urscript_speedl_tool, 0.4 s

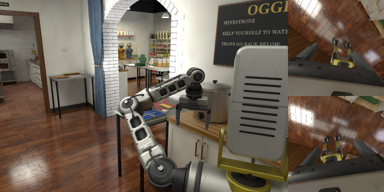R 532 296 698, 0 100 0, 93 0 -37, 110. L 205 338 813, 0 100 0, 93 0 -37, 110. Base. Camera 743, 0 25 97, 100 0 0

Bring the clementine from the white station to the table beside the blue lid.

speedl(in_tool([0.000, 0.000, 0.000, 0.00, 0.00, 0.00]), a=5) # right
rq_move(0) # right
speedl(in_tool([0.000, 0.000, 0.000, 0.00, 0.00, 0.00]), a=5) # left
rq_move(0) # left
set_base([0.065, 0.000, 0.010])
